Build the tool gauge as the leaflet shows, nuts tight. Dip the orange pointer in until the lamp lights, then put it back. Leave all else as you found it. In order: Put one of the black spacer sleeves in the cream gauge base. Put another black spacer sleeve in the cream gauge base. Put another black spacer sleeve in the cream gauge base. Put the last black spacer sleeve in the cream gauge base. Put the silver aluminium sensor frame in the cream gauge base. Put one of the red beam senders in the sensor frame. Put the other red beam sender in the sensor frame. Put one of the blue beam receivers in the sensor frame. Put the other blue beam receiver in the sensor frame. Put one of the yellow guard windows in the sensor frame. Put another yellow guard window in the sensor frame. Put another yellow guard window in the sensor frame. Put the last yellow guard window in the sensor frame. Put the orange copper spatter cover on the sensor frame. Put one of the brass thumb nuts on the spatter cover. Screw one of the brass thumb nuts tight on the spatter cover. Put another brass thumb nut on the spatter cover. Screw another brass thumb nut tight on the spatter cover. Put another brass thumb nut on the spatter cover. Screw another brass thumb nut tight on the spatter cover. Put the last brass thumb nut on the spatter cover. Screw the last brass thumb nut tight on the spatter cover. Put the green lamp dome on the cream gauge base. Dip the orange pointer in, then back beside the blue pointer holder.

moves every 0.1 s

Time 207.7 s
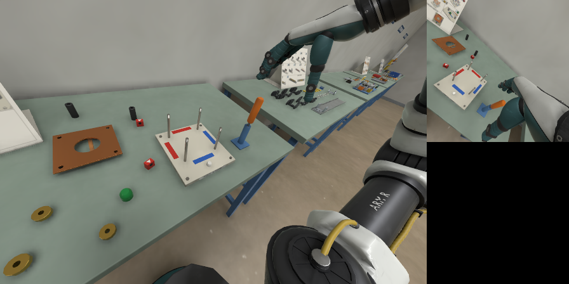C543 R543523328500600500432500573096t515488623i521606624m504606625r487607622l472604602e607536291 E455532

R499497498
E510505
E536518
E569534
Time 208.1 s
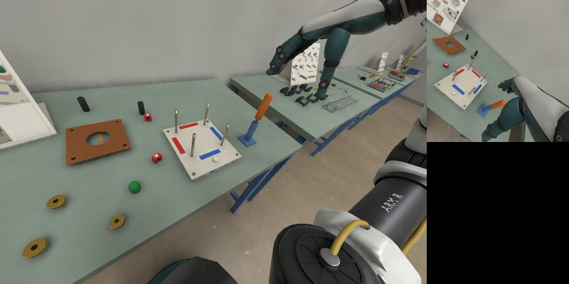C546 R551522325500600500438500578096t515488623i521606624m504606625r487607622l472604602e611535283 E460534

E595547
E604551
E592545
E563531
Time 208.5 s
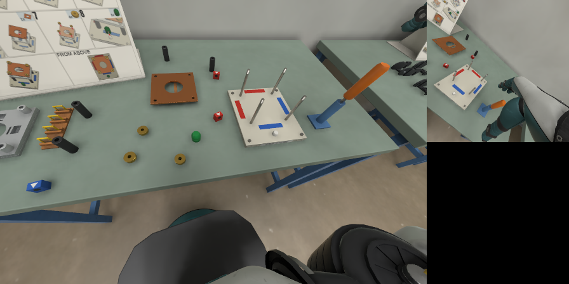C561 R585517299500600500474500596096t515488623i521606624m504606625r487607622l472604602e624530237 E484546

hold
hold
hold
hold
hold
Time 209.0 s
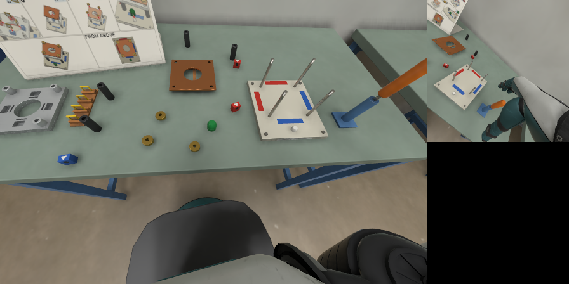C564 R590516293500600500481500598096t515488623i521606624m504606625r487607622l472604602e624530229 E488548

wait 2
R499494499e500499501
R499490498e501495501
R499484497501500500500e502491503
R498480497e502488506
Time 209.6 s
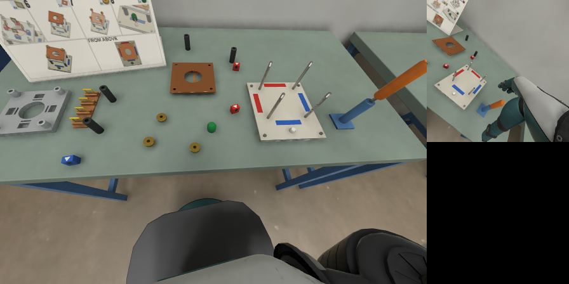C564 R590516294500600500481500598096t515488623i521606624m504606625r487607622l472604602e624529228 E488548

R498476498e502480501
R498472499e500467486
R498468499e497453471
R498468499e496454474
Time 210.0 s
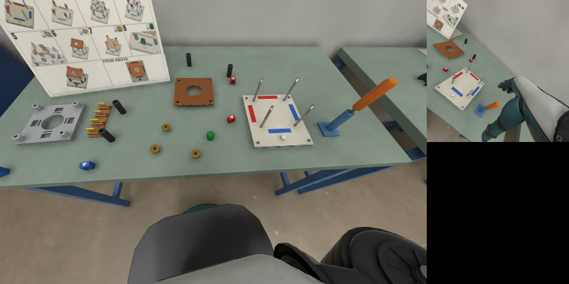C560 R588517299499600500480500598096t515488623i521606624m504606625r487607622l472604602e622527228 E488548

R498471499e500469491
R498474500e502475498
R498475501e502475497
R498474501e501473495
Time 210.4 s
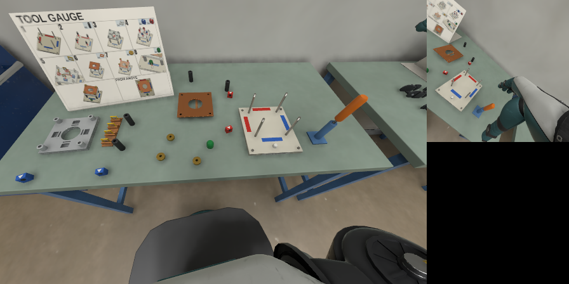C558 R587519305500600500480499598096t515488623i521606624m504606625r487607622l472604602e621524228 E488548

R497475500e503479502
R497473500e502474497
R498473501e500471495
R499474501e501474497
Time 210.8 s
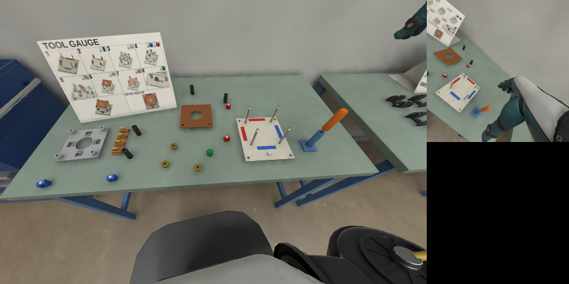C555 R586521310500600501480499598096t515488623i521606624m504606625r487607622l472604602e619522231 E488548

R498475501e502476499
R498475501e501475497
R498476501e501476498
R497476501e500475498
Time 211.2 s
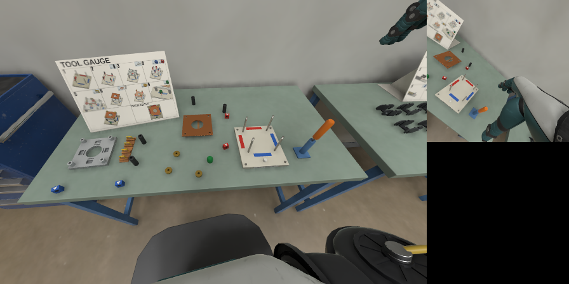C553 R585522315500600501480499598096t515488623i521606624m504606625r487607622l472604602e618521232 E488548

R497476501e500474497
R498477501e501478499
R498479501e503483503
R498479502e503482502
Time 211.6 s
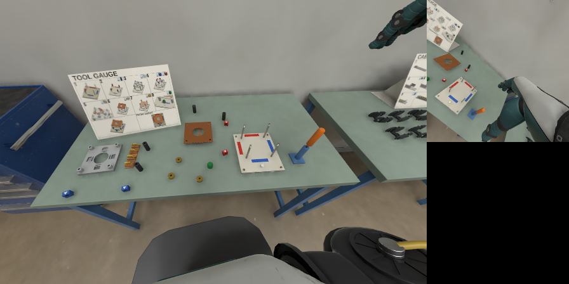C551 R584523318500600501480499598096t515488623i521606624m504606625r487607622l472604602e617519234 E488548

R498477502e500477499
R498477501e501478500
R497478501e502481502
R497479502e503482503
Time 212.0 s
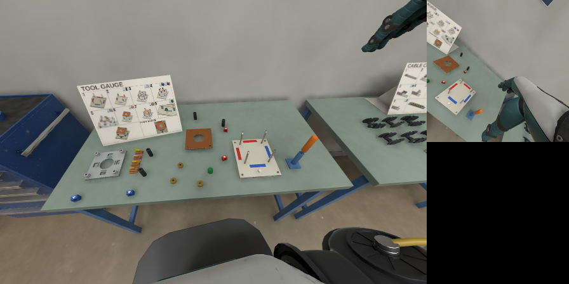C550 R584524321500600501480499598096t515488623i521606624m504606625r487607622l472604602e616518235 E488548

R498479502e502481502
R498479502e502481502
R498481502e505488506
R498485501499500500500e511501515
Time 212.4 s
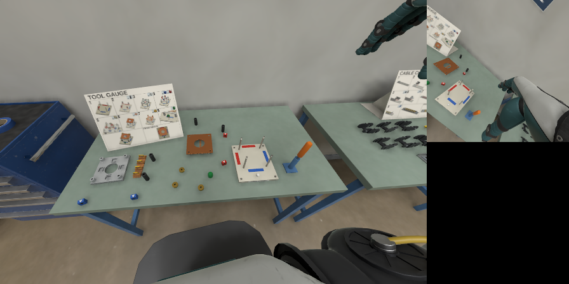C549 R583525323500600501480499598096t515488623i521606624m504606625r487607622l472604602e616518236 E488548

R498491501e509506514
R498496502
hold
hold
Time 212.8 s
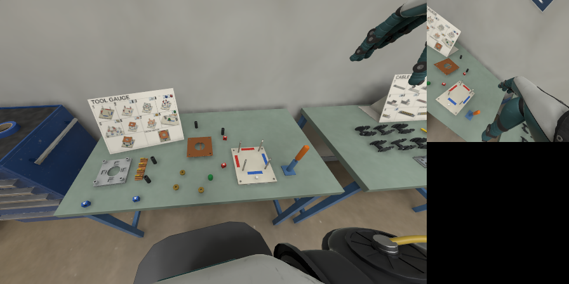C549 R583527324499600500480500598096t515488623i521606624m504606625r487607622l472604602e617522240 E488548

hold
hold
hold
hold
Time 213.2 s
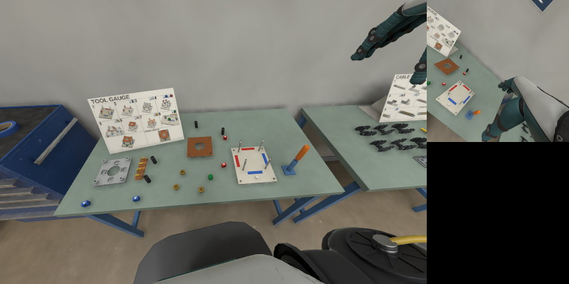C549 R583527324500600500480500598096t515488623i521606624m504606625r487607622l472604602e617522239 E488548

R499497503501500500500
R500496506502500500500
R501496508502499501500
R503496511503499501500
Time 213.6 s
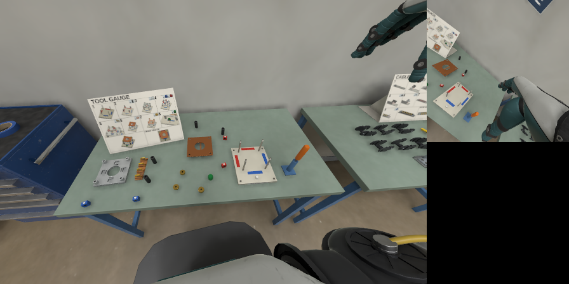C549 R584526326499600502479498598096t515488623i521606624m504606625r487607622l472604602e618523241 E488548

R505496514504499501500
R506495516505499502500
R507495519505499502500
R508496521506499502500
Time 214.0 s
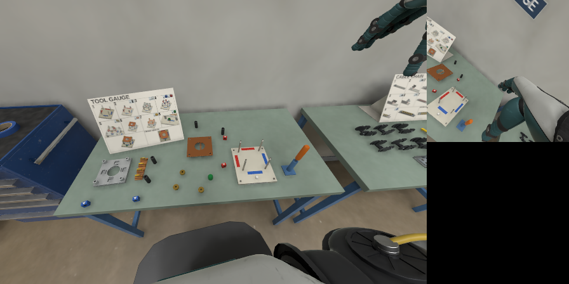C549 R587525333496600509478490597096t515488623i521606624m504606625r487607622l472604602e619528246 E488548

R509497524506499502500
R510498527507499503500
R511500529507500503500
R511502531507500504500e499535536
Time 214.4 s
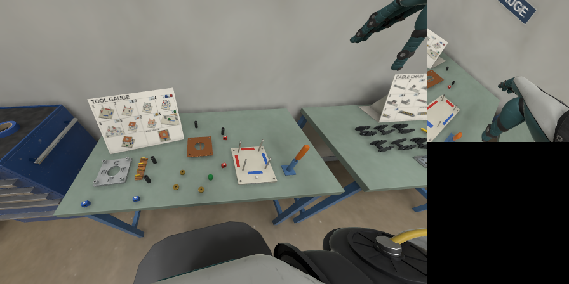C549 R592526344491598519478480595096t515488623i521606624m504606625r487607622l472604602e621538256 E488548

R511504533506500504500e496531534
R510507535506500504500e494530534
R508510537506501503500
R507514539505502503500
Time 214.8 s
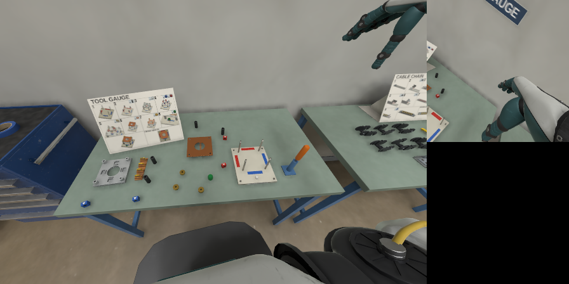C549 R597530358486595527480471594096t515488623i521606624m504606625r487607622l472604602e618550270 E488548

R505516539504502504500
R502520540503501504500
R498524541503501503500
R494528541501501502500
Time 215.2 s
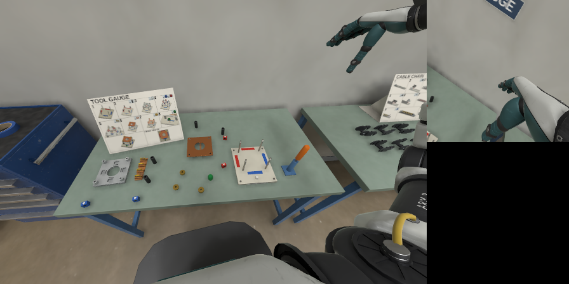C549 R598538372481593530483467593096t515488623i521606624m504606625r487607622l472604602e611562284 E488548

R489530541500502502500
R484532540
R478534538499501501500
R473536536497500500500
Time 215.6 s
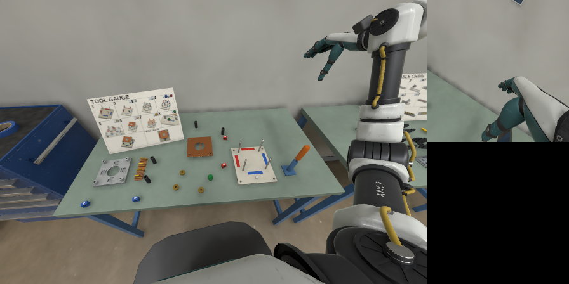C549 R592552389479593530485467593096t515488623i521606624m504606625r487607622l472604602e597573298 E488548

R468536533496499500500
R463536530496498499500
R459535527496498498500
R455534524495497497500
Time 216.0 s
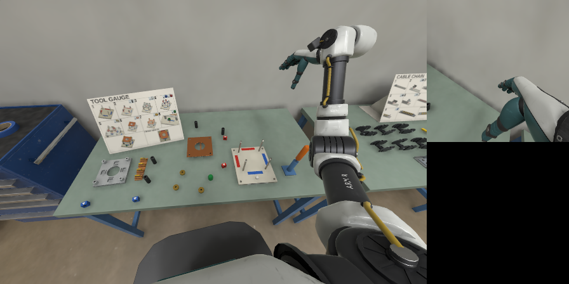C549 R576569403479595522482474595096t515488623i521606624m504606625r487607622l472604602e580580309 E488548

R452533521495497496500
R449530517495496496500
R448527513495495495500
R448524509495495495500
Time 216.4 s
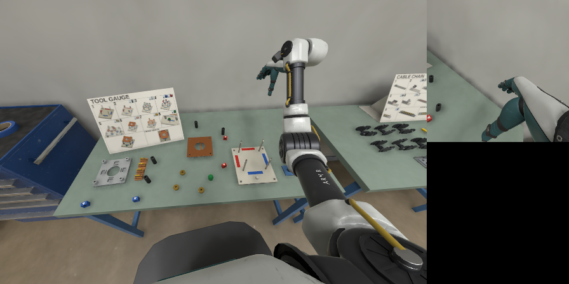C549 R557582410484598513475483595096t515488623i521606624m504606625r487607622l472604602e562584316 E488548

R448523506495495495500
R449520504496494495500
R452516501497494495500
R455513499497494495500
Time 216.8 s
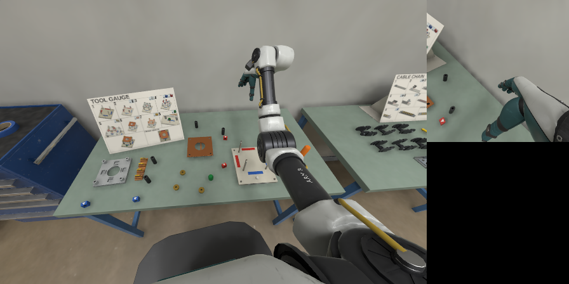C549 R537591412490599506466491594096t515488623i521606624m504606625r487607622l472604602e546585318 E488548

R458512497497495495500
R461510496497495495500
R466508496498495495500
R471505496498495496500
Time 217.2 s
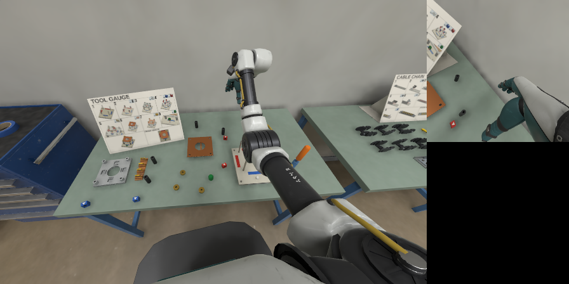C549 R523596411496600502459497591096t515488623i521606624m504606625r487607622l472604602e534584318 E488548

R475503495499496497500
R480502495499497497500
R484501496
R490500497500499499500
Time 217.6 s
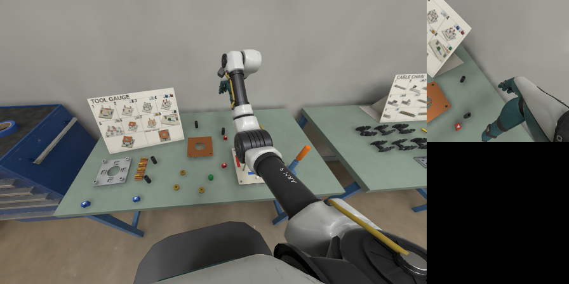C549 R515597410500600500456500590096t515488623i521606624m504606625r487607622l472604602e528583318 E488548

hold
hold
hold
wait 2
R499497498
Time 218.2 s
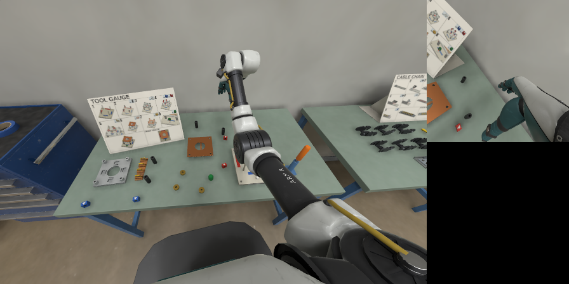C549 R515597410500600500456500590096t515488623i521606624m504606625r487607622l472604602e527584318 E488548

R498496497
hold
hold
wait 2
Ri501500500r500495501
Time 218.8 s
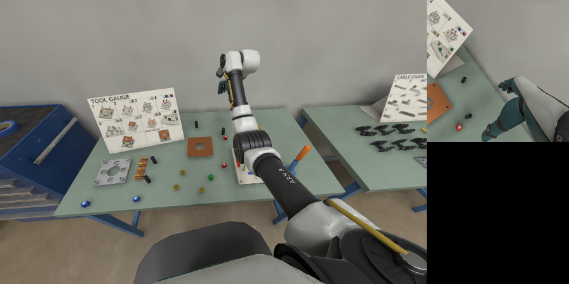C549 R515597410500600500456500590096t515488623i521606624m504606625r487607622l472604602e527584318 E488548

Rm501500500r500472499l501485506
Ri502500500m502500500r501440477l505454502
Rr502443452l507438477
Rr505469449l506455454
